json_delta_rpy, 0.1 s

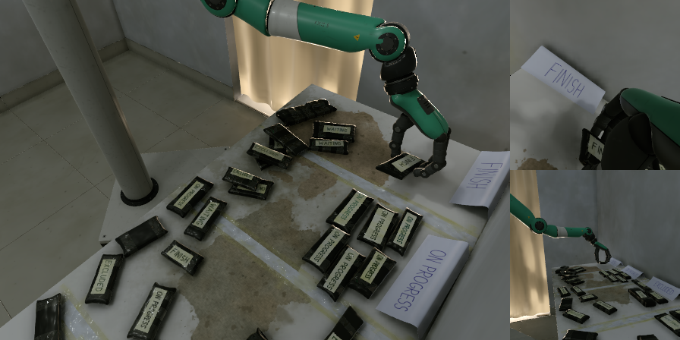R 713 -428 63, -12 -5 -99, 63 -78 -3, 45, tips 21 25 153, 30 91 155, 5 90 154. Camera 363 -977 654, 0 69 -73, 100 -6 -6

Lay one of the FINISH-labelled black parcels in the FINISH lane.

{"arm": {"position": {"x": 12.8, "y": 13.1, "z": -7.4}, "rotation": {"roll": 1.0, "pitch": -1.8, "yaw": 1.4}, "grip": 0.26}}
